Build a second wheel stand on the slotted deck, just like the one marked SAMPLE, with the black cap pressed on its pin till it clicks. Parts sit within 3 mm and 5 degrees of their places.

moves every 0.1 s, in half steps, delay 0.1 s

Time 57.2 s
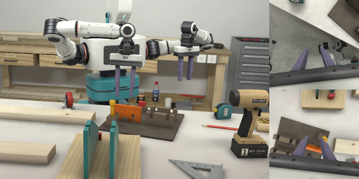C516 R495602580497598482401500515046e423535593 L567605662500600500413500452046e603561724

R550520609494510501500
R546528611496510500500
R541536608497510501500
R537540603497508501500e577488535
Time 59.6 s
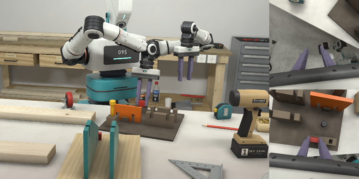C516 R512625623492597476404499528031e456533604 L567605662500600500413500452046e602561724

R496458481
R490456456500498500500
R481452429500494500500e443486481
R474454406500492500500
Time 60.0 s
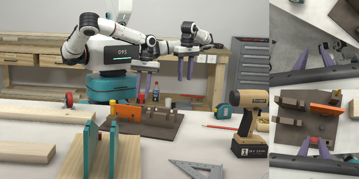C516 R511616618492597475404499527031e451531602 L567605662500600500413500452046e602561724

R469458391497492501500
R469468381497490501500
R470474379499490502500
R470482379500488500500
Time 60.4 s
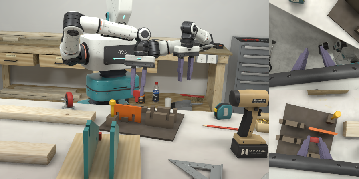C516 R504607595495597475402500521031e435532596 L567605662500600500413500452046e603561724

R469490377498488499500e452520482
R472496376497488501500
R473500377497488501500
R473506377497488501500
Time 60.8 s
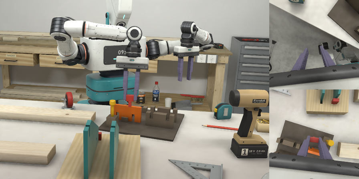C516 R497604568497597475401500512031e425537592 L567604662500600500413500452046e602561724

R473510377498488499500
R475518378498490499500
R480526381497492501500
R487536400
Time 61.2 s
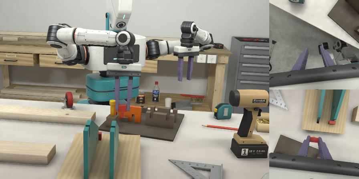C516 R490607540499597475400500503031e423545588 L567604662500600500413500452046e602561724

R491542424497498498500
R497542453497498498500
R502536478
R504520493
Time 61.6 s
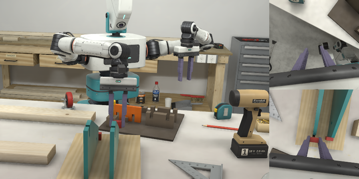C516 R487615523500597475400500501031e427552585 L567604662500600500413500452046e602561724

hold
hold
hold
R500502500
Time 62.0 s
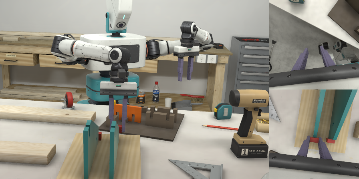C516 R488618522500597474400500501031e428554585 L567604662500600500413500452046e602561724

R500506500
R499508497
R499508497
R501510498
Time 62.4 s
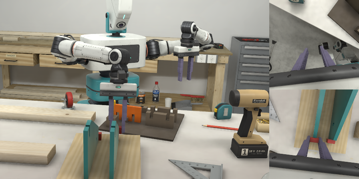C516 R487619522500597474400500501031e428554585 L567604662500600500413500452046e602561724

R500510500
R500510500
R502512501
R502510501
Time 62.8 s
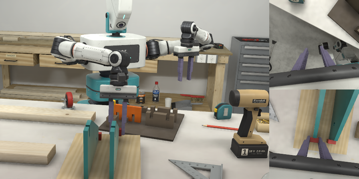C516 R487621522500597474400500501031e428555584 L567604662500600500413500452046e602561724

R502510501
R502510501
R501510498
R501510498e504496500
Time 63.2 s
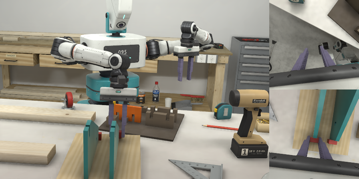C516 R487624522500597474400500501031e427556584 L567604662500600500413500452046e602561724

R502510501e503498499
R502508501e498502499
R502510501
R501506498
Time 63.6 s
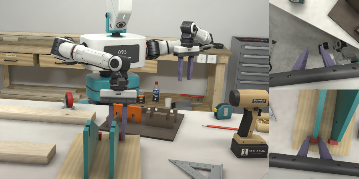C516 R487626522500597474400500501031e428556584 L567604662500600500413500452046e602561724

hold
hold
R500502500500500500515
R502500501
hold
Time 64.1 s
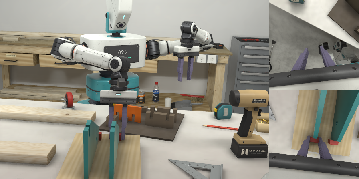C516 R487626522500597474400500501031e428556584 L567604662500600500413500452046e602561724

hold
hold
R498496499 L498500496
R498480503 L485496483502498501500
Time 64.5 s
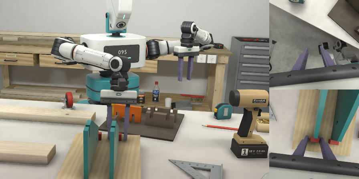C516 R488626522500597474400500501046e428556584 L567604662500600500413500452046e602561724

R498462511 L466492467503494502500
R494456517 L445490444505486503500e492466419
R483456520 L428494426507480504488e482460397
R457448516503500499500 L417498417507476507500e473466386
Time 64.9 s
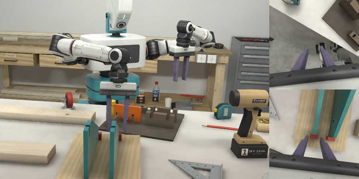C516 R487618525500596474400500501046e426553585 L557603653498600503417500445046e602557712

R433438510 L411502413509472508500e464474385
R423442499 L409504412510470511500e454480389
R422454489 L407506411509468513500e449490397
R436470488499500502500 L408504409508466514500e444494406
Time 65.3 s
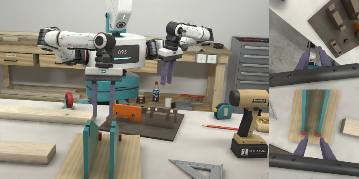C516 R472605526500597475400501501046e413547587 L538603634491599510430501428034e593550687

R457484494 L409504408506466513500e440498415
R478492498 L412506407506466513500e437502423
L413510405505466515500
L414516404503470514500
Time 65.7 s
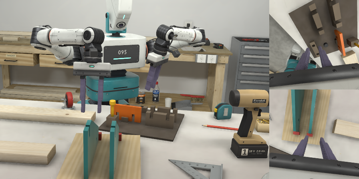C516 R464602525500597474400500500046e406546589 L517604614479597513451501413034e579549666

L419522407503472511500
L431532419501478510500
L444538434497484508500e448522463
L460534454497490505500
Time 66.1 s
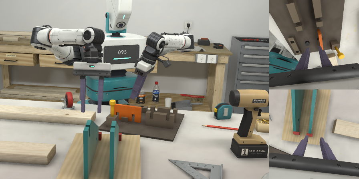C516 R464602525500597474400500501046e406546589 L500610595469594512468501405034e562555652

L476524471498494503500
L491514485
hold
hold
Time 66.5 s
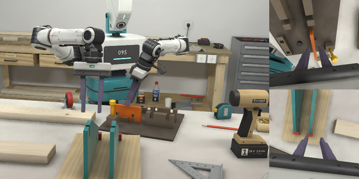C516 R464602525500597474400500501046e406546589 L496615590467594510471500404034e556558648

hold
L500500500
hold
R500502500
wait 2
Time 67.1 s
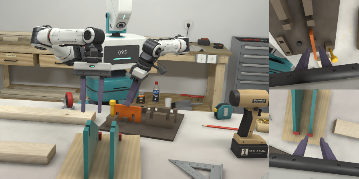C516 R464602525500597474400500501046e406546589 L496615590467594509471499404034e556558648

hold
L496514502
L492528505
L488536504
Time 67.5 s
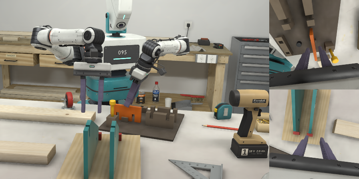C516 R464602525500597474400500501046e406546589 L495617591467594509471500404034e556558648

L486536503
L486534503
L492528502500500500466
L496516502
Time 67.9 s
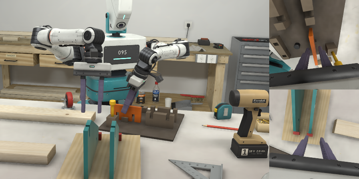C516 R464602525500597474400500501046e406546589 L492624591467594510471500404034e557562647

hold
hold
hold
hold
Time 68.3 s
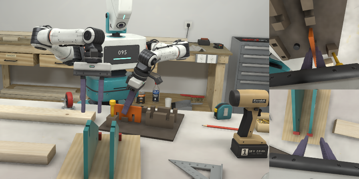C516 R464602525500597474400500501046e406546589 L492626591467594509471500404011e557563647

L500496500
L500480500
L499456497499498502500
L502428494498490511500e513466513
R500498500499500497500 L506406487497480519500
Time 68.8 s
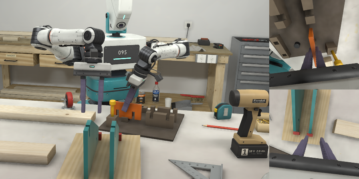C516 R464602525500597474400500501046e406546589 L492621591466594509472499404011e557561648

R506484502494498487500 L516398470496470528500
R512470503488496471540 L524400451494462536500
R514460504481494455540 L527414427492456540500
R516454508475490446540 L524436409489452540500
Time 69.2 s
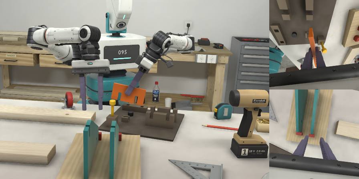C516 R465599525511595469401511499046e399547590 L495599585447585496494492400011e564556653

R521454508471484441540 L518456389483450542500e526524512
R525454509471480441540 L511472374480448539500
R531454508469478445500 L500486372479448537500
R536456506467476446500 L492494374479452534500
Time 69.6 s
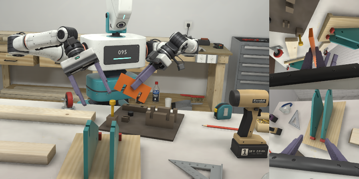C516 R470588527551573454415549482094e375558599 L499589561431564465534487407011e569561654

R539458506469474452500 L487500390483460527500
R540460504470474458500 L485502410487470518500
R537468502476478466500 L491500435491480511500
R528478501483486478500 L496500457494488506500
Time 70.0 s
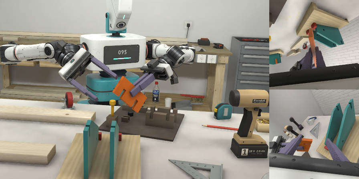C516 R479579528581537454443567453094e366568605 L497588537434544439563487423011e563569650

R516490501490492489500 L497500479
hold
hold
L500500500
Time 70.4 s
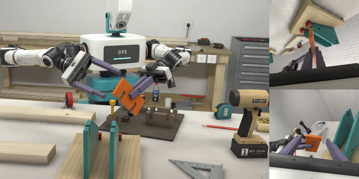C516 R482576528587524457453568444094e366570604 L496588531437541434567487427011e559571647

hold
R503500499
R518504495
R535508486501500498500e525486478
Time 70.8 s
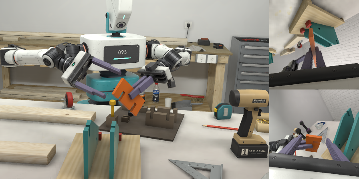C516 R483576528587524457453568444094e366570604 L496588531437541434567487427011e559571647

R541512481 L500500500499500502500
R535508482
R518506490
R504502498
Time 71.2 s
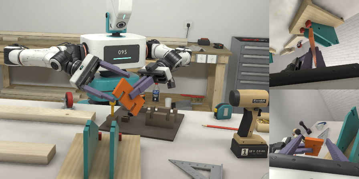C516 R491578524587524458454569444094e372568599 L496588531436540434567487427011e559571648

R500500500
R500500500500500500460
R500500500500500500460
R500500500500500500460
R500500500500500500460
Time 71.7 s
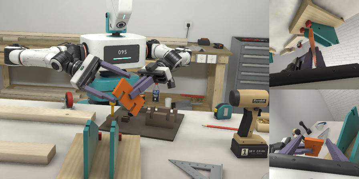C516 R491578524587524457454569444088e373568599 L496588531436540434567487427011e559571648

R500500500500500500460
R500500500500500500490
R500500500500500500490
R500500500500500500490
hold
hold
hold
hold
L500500500500500500517
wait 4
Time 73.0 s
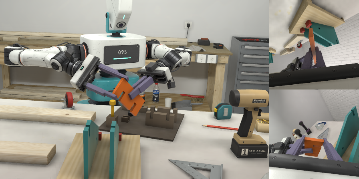C516 R491579524587524457454569444069e373568599 L496588531436540434567487427018e559571648

hold
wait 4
R496496491503502499500 L508496510
R489492469507506497500 L523486524e534484517
R479486444513512491500 L534478536
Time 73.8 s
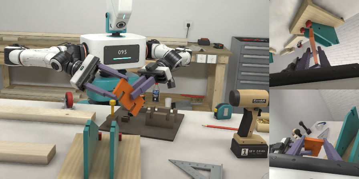C516 R491578523587524457454570445069e373567598 L497588532436540434567487427028e561571648

R468482416520520484500 L542474543
R456480390526532474500 L532478539500502500517
R454482381530540467500 L519486522
R452482378530544460500 L507494507
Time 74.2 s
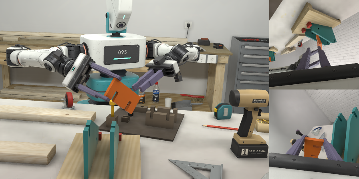C516 R484575506583521448456582463069e377568596 L505583540437540434568487427028e572567655

R448484375527546453500 L502498501
R447494377522546454500
R450504384515544457500
R457514400509538463500
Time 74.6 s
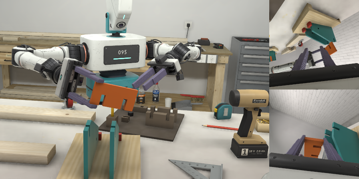C516 R473572479567509426479597493069e385567591 L506582541436540434567487427046e573567656

R465524421504528474500
R476528447502518485500
R487528473501508491500
R494520491500504496500
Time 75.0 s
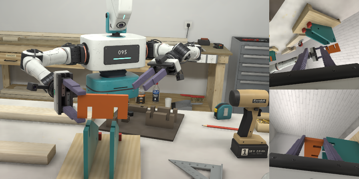C516 R465576462550501414498600500069e395571586 L506582541436540434567487427046e573567656

R497510498e498514499
Re498512499
hold
hold
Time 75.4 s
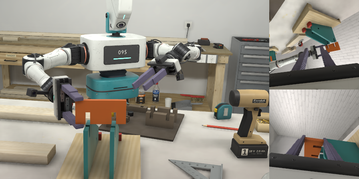C516 R464579461549500413500600500069e396575586 L506582541436540434567487427046e573567656

hold
R501502498498504499500e506480499 Le500500500
R498502496498510499500e510458499
R500498500498512499500
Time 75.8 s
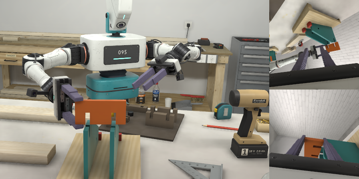C516 R464579461548499412500600499069e396574586 L506582541436540434567487427046e573567656

R496498502500512500500
R497500501502508501500
R498500499502504501500
R500500500
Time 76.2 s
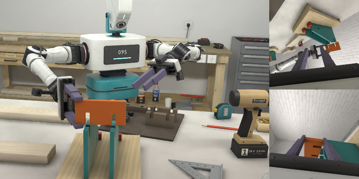C516 R464579461540499409500600499069e398566585 L506582541436540434567487427046e573567656

hold
hold
R500502500
R500506500
R500508500
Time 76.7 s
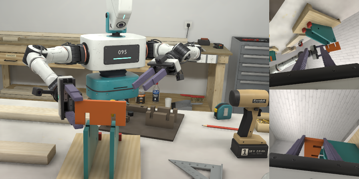C516 R464579461540499408500600499069e398565585 L506582541436540434567487427046e573567656

R500510500
R500510500
R500510500
R500510500
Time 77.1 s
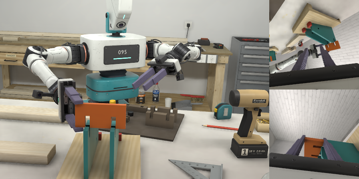C516 R464581461540499408500600499069e398567585 L506582541436540434567487427046e573567656

R500510500
R500510500
R499510502
R499512502
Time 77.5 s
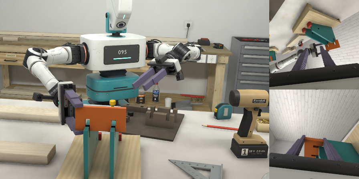C516 R464584461540499408500600499069e399568585 L506582541436540434567487427046e573567656

R500512500
R500510500
R500510500
R500512500
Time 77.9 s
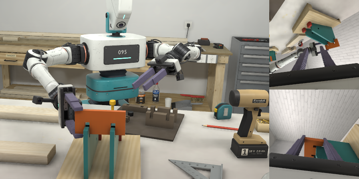C516 R464586461540499408500600499069e398570585 L506582541436540434567487427046e573567656

R500512500
R502510501
R502508501
R500510500
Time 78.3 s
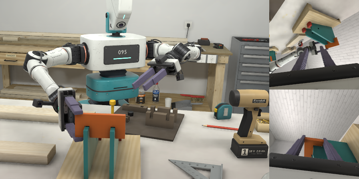C516 R464589461540499408500600499069e399572585 L506582541436540434567487427046e573567656

R500512500
R500512500
R500510500
R500510500
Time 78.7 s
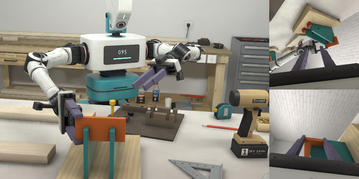C516 R464591461540499408500600499069e399573585 L506582541436540434567487427046e573567656

R500512500
R500510500
R500510500
R500510500
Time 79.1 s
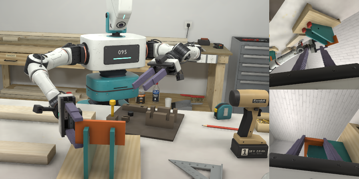C516 R464594461540499408500600499069e399575585 L506582541436540434567487427046e573567656

R502512501
R502512501
R500510500
R500510500
